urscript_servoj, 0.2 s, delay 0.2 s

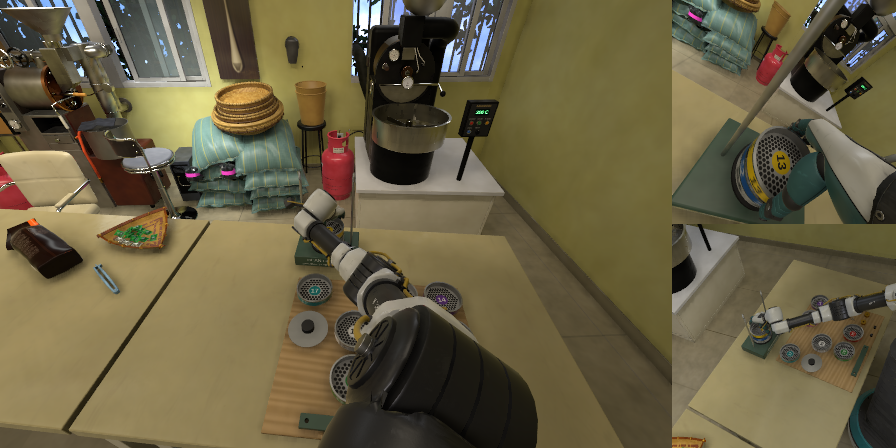R joints 24 46 51 6 -59 59, 415 -734 118, 3 -7 -100, 26 -96 7, 96, tips 15 -12 122, 21 114 119, 4 110 124, -13 104 122, -28 104 103. Torso joints 453. Base. Head -62 38. Camera 32 -83 748, 37 -69 -63, -88 -47 0
servoj([0.4119, 0.7961, 0.8833, 0.1122, -1.0236, 1.0381])
rq_move(0)
set_thumb([0.015, -0.012, 0.122])
set_index([0.021, 0.114, 0.119])
set_middle([0.004, 0.110, 0.124])
set_ring([-0.013, 0.104, 0.122])
set_little([-0.028, 0.104, 0.103])
set_torso([0.453])
set_base([0.000, 0.000, 0.0000])
set_head([-1.0785, 0.6714])

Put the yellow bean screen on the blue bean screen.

servoj([0.4283, 0.7785, 0.8365, 0.0906, -0.9880, 1.0374])
rq_move(6)
set_thumb([0.013, -0.003, 0.124])
set_index([0.021, 0.106, 0.122])
set_middle([0.004, 0.101, 0.126])
set_ring([-0.012, 0.101, 0.123])
set_little([-0.028, 0.104, 0.102])
set_base([0.000, 0.000, 0.0001])
set_head([-1.0761, 0.6701])
